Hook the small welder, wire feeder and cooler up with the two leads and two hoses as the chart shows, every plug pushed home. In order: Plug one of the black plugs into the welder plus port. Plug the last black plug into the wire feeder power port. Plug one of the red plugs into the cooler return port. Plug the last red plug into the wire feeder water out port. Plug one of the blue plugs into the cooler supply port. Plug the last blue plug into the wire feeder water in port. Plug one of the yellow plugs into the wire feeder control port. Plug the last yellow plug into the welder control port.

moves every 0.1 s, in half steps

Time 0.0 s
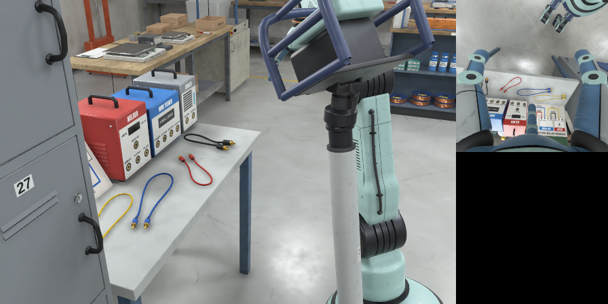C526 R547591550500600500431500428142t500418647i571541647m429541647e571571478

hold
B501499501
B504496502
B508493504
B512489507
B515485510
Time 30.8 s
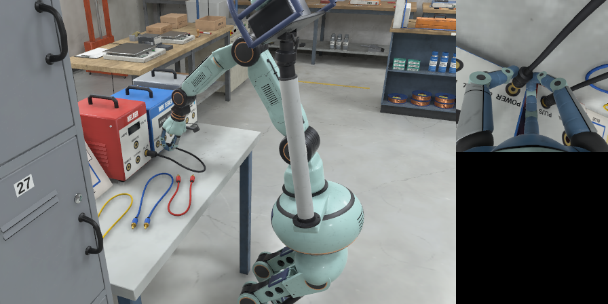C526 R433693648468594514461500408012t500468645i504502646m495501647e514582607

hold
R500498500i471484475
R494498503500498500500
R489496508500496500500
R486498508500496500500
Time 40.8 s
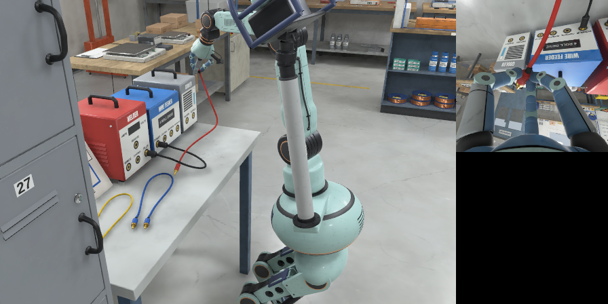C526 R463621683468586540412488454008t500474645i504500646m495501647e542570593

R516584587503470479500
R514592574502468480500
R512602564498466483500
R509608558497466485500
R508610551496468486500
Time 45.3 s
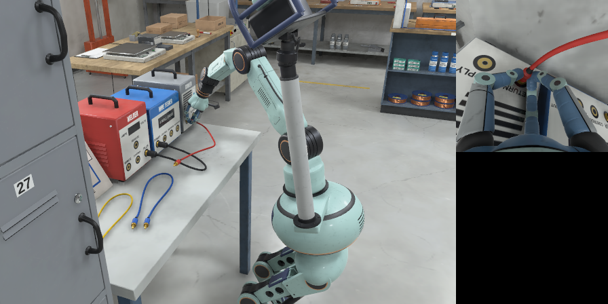C526 R451691718459590517462500408006t500476644i506501647m497501646e515598639

R483502509i461480459
R490502506
R496502503
R502504501
R503504499
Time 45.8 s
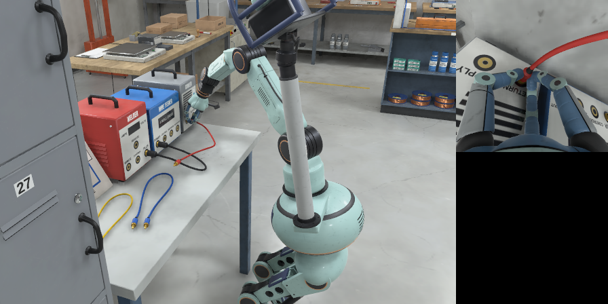C526 R451691717459589518462501408006t500476644i506501647m497501646e516597639

R503504499
hold
hold
Rt500491500i491497493m507497494
Rt500486500i500502499m498502499
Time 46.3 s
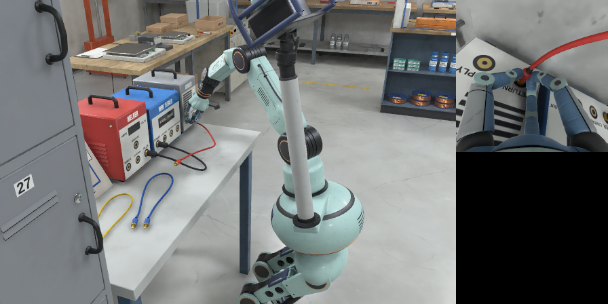C526 R451691717458589518462501407009t500473644i506501646m495501646e516597638

Rt500483500m499502499
Rt500489500
Rt500501502i499500499
Rt500506502
Rt500506502
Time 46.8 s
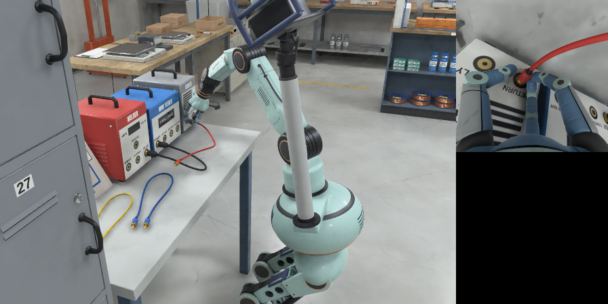C526 R451692717458589518462501407018t500465646i506504646m493503647e516597639

hold
hold
hold
R511480488501500498500
R522460473505500496500
R527446448518500485500
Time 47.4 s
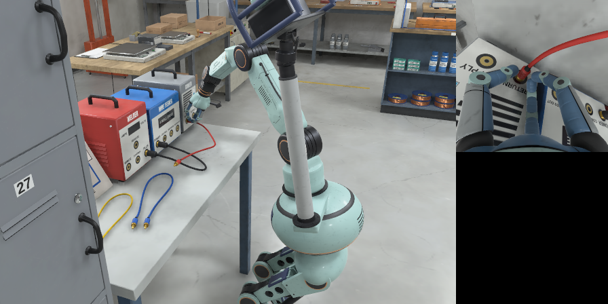C526 R454688715460590519462502407017t500466646i507503646m493503647e518593635

R521446429532498472500
R514456418542492471500
R508464415545486477500
R505474418541478489500
R501480416536468497500
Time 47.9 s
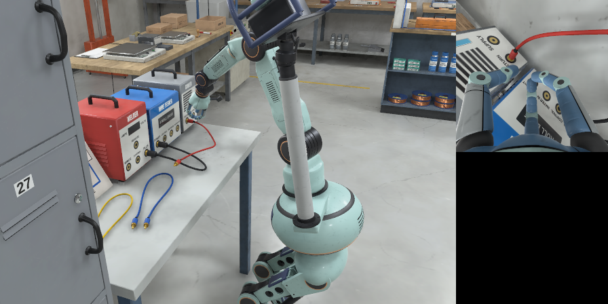C526 R458677695473584548475542413017t500466646i507503646m493503646e525578610

R498486405528456507500
R498492393522446514500
R497496395517444519500
R491502401514448519500
R488508415505452516500
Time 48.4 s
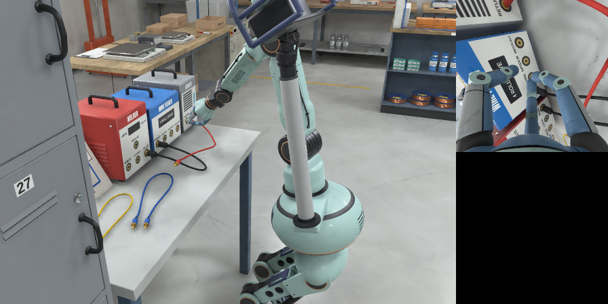C526 R457673668441568544507559419017t500466646i507503646m493503646e538571596

R489506430493456512500
R491506438483458506500
R491506442477460501500
R488506443474458493500
R488506443472456484500
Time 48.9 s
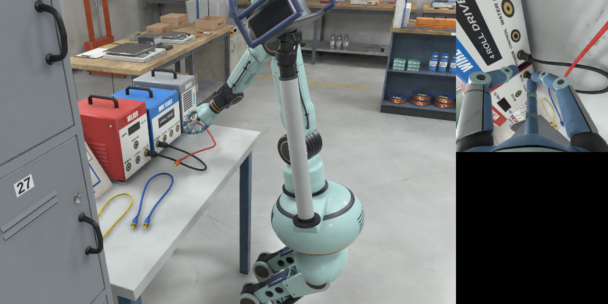C526 R453675649428569508536548420017t500466646i507503646m493503646e539571596

R487506442474452472500
R483506440481450464500
R481508439489452457500
R480512438496452454500
R479516443502458455500
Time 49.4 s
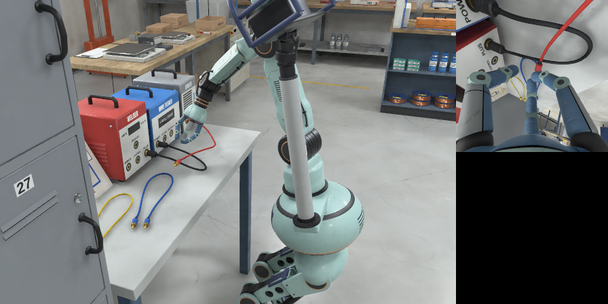C526 R451678630460587471579516441017t500466646i507503646m493503646e530574602

R481520448506464460500
R486524460508474470500
R491528475506484481500
R497520489503492490500
R499508497
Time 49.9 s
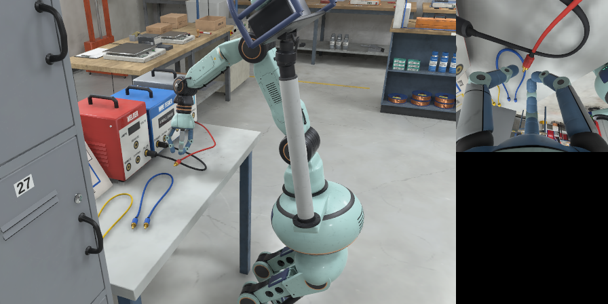C526 R449684621490595471591497459017t500466646i507503646m493503646e520579604

hold
hold
R501526503500492500500
R503552504500484500500
R503554504500486500500
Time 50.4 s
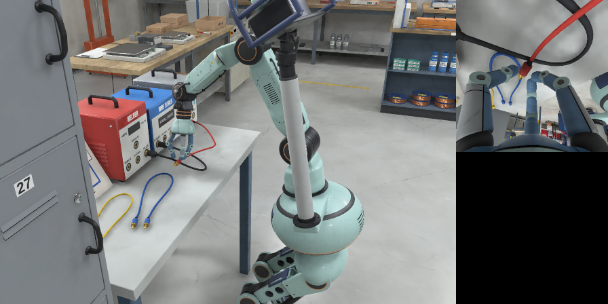C526 R449691621492595470594497466017t500466646i507503646m493503646e517581606

R502542501
R502524501
hold
hold
hold
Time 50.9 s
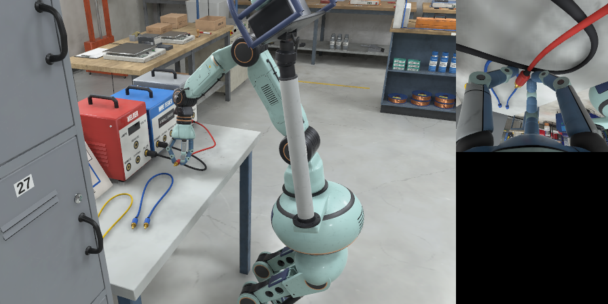C526 R449695621492595470594497467017t500466646i507503646m493503646e514582607

R499498497t500504500i496499500m504498500
hold
Rt500504500i496498500m505498500
Rt500504500i494497499m507497499
Rt500504500
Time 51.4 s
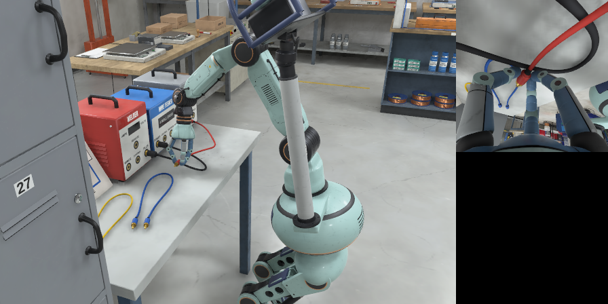C526 R449695621492595470594497467012t500471647i506502648m494502649e514582607

Rt500506499i489495494m511495493
Rt500518492i475487479m526486478
R500496500499500502500t500529484i464481462m537480461
R500480504498502503500t500532482i462480458m539479457
R502462513497508510500i462480460m539479458
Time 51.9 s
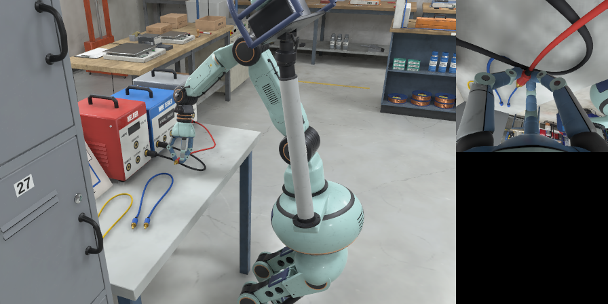C526 R449692621490595469594499466008t500474645i505500646m495501647e515582607

R505452528495524529500
R507452541493540549500
R509462553499550555500
R510474560508556551500
R509484562516558541500
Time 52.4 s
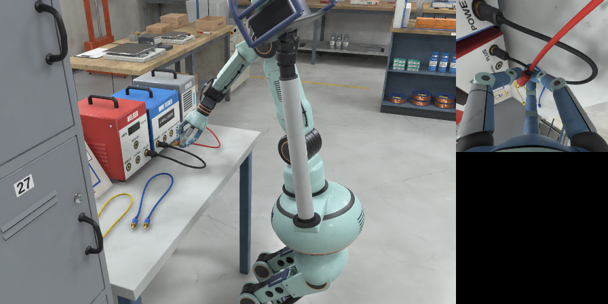C526 R449682635441579485565535432008t500474645i505500646m495501647e531574601

R510490560522556531500
R512494557525552516500
R512498557525550505500
R513500567517554491500
R514500577509562480500
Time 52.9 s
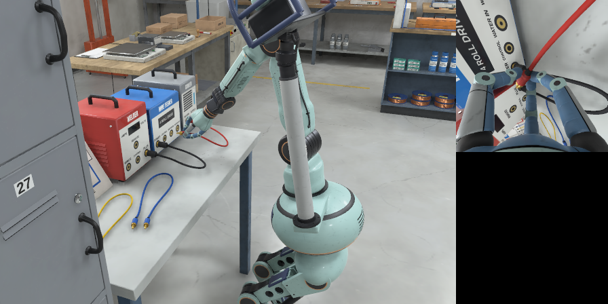C526 R453681654441575530525552418008t500474645i505500646m495501647e537572596

R511500582504566477500
R508500580501566478500
R507502573492560477500
R507504566481552480500
R506510563468544487500
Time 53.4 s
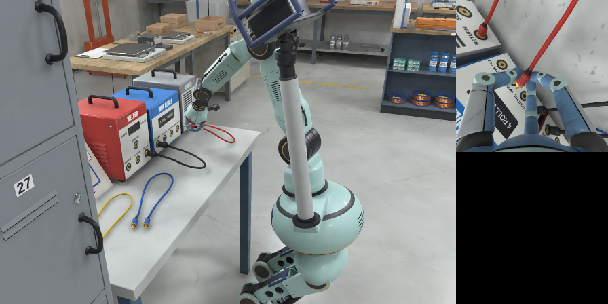C526 R457682674479587545488543411007t500474645i505500646m495501647e527575603

R504514562460540494500
R502524563453534501500
R494534561451528509500
R478534552460518514500
R466530540472508514500
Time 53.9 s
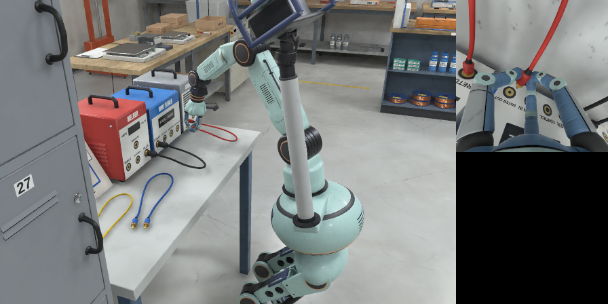C526 R455690688482598512464504407007t500474645i505500646m496501647e516586621

R465520526486504508500
R468512516
R480504507
hold
hold
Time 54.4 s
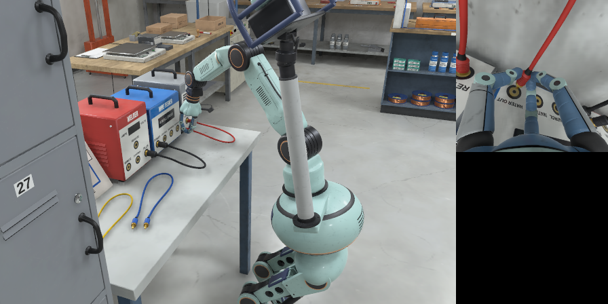C526 R449692691480598508463500407007t500474645i505500646m496501647e512592627

R492500502500502500500
R484500505500504500500
R481500505
R484500505
R485498506
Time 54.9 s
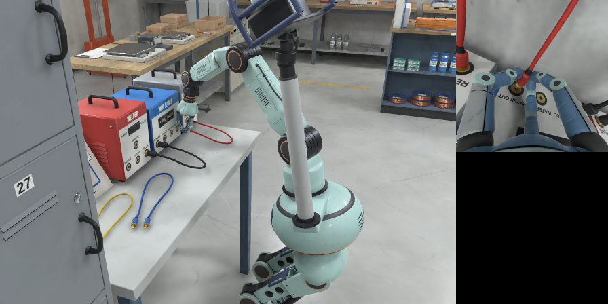C526 R445692692480598508462500408007t500474645i505500646m496501647e510594628

R488500505
hold
hold
hold
hold
hold
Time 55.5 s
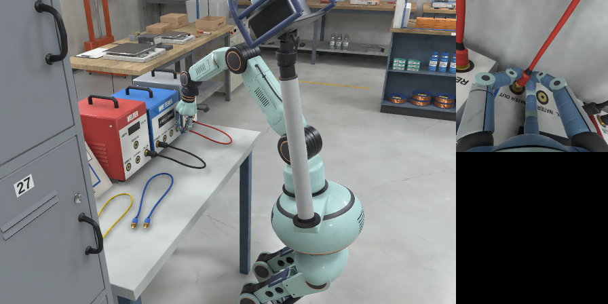C526 R444692693480598508461500408007t500474645i505500646m496500647e510595629

R497500501505500512500
R497498501509500525500
R497498501513500530500
R496498503512500527500
R490496506509500517500
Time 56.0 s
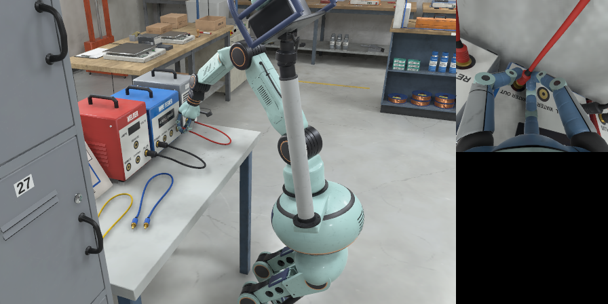C526 R444693693462591515461499408007t500474645i505500646m496501647e514590626

R484496507503500506500
R479496509
R476494510
R482496508
hold
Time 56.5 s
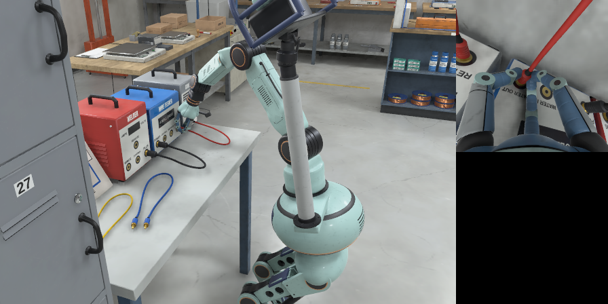C526 R442692694460590516461499408007t500474645i506500647m497501647e513591627

R491498504
R497498501
R503498499
R505498498
R504498497
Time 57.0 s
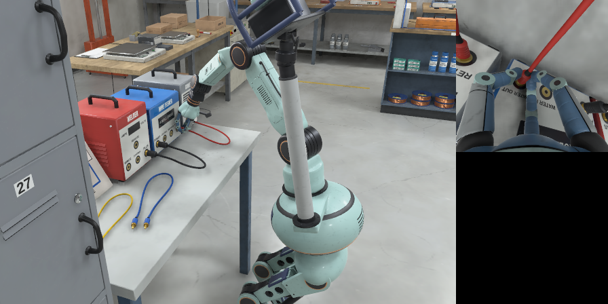C526 R442692694459590517461499408007t500474645i505500647m496501647e514590626

hold
hold
Rt500492500i491497494m510496492
Rt500486500i500503499m498503499
Rt500483499m499503498
Rt500489500
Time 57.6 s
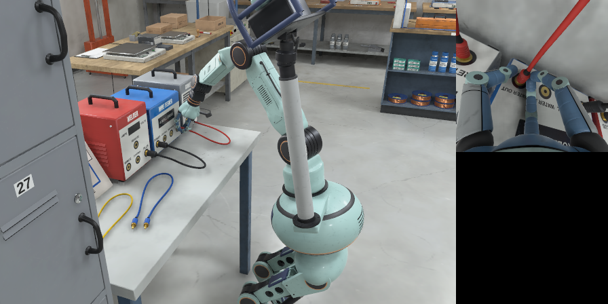C526 R442692694459590517461500408019t500462645i507502646m493502647e514590626

Rt500501501
Rt500507502
Rt500508501
Rt500504501
hold
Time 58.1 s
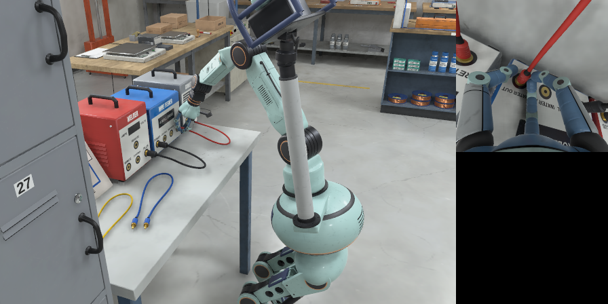C526 R442692694459590517461500408017t500466647i507503646m493504646e514590626

hold
hold
R511484488
R522466473500498500500
R529454445501492498500
R529454420500486496500
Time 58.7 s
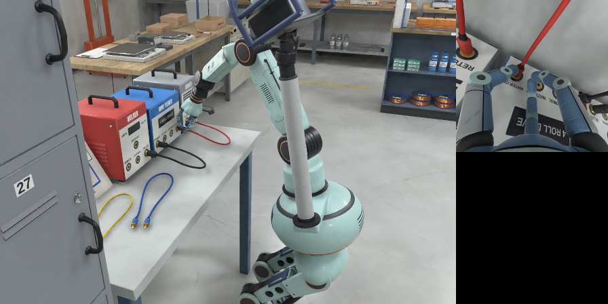C526 R446686688459590516464500407017t500466647i507503646m493504646e519584620

R521462402498480495500
R511472390498476495500
R502480386498470495500
R496486385497466494500
R489492384497462494500
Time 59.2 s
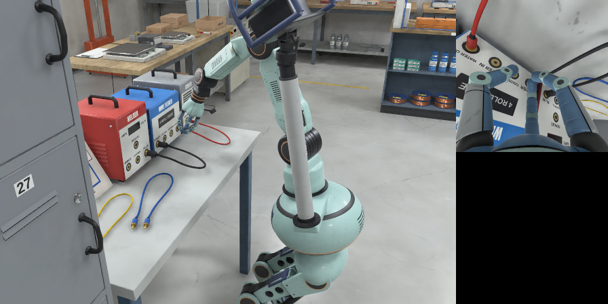C526 R449679658460592506487501401017t500466647i507503646m493504646e528575604

R483496387497460494500
R478498389497458494500
R477500391497456494500
R474502391498456495500
R472504390498456495500
